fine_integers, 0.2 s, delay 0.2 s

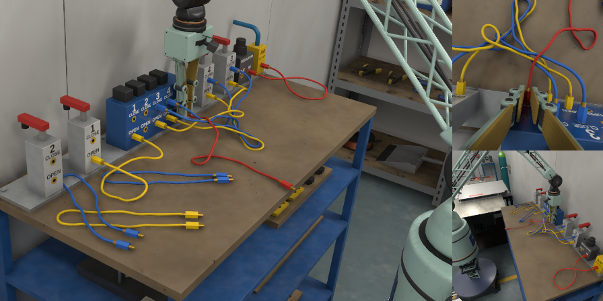R 862 -194 62, 0 0 -100, 0 100 0, 15. Base. Camera -28 1145 823, 42 -77 -48, -85 -52 9
86182,-19373,6237,-25,-31413,18,1516,0,0,0

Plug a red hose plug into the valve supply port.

86034,-19332,6221,-25,-31413,18,3016,-24,0,-1
